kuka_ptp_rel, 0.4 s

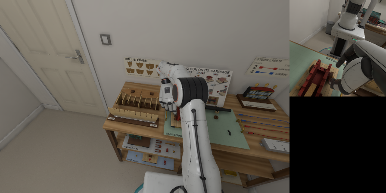R joints -11 46 69 -61 140 146, 570 27 906, -7 -35 -94, -100 4 6, 24, tips 22 35 176, 21 99 178, 9 62 105, -14 57 93, -30 56 84. Torso joints 467. Base. Camera 24 169 1538, 71 9 -70, 13 -99 0

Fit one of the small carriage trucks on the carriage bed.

PTP_REL {A1 16.43, A2 -4.55, A3 1.60, A4 22.10, A5 -8.93, A6 -6.73}
GRIP(23.9)
SET_ring({ring_x 0.0, ring_y -0.4, ring_z 0.9})
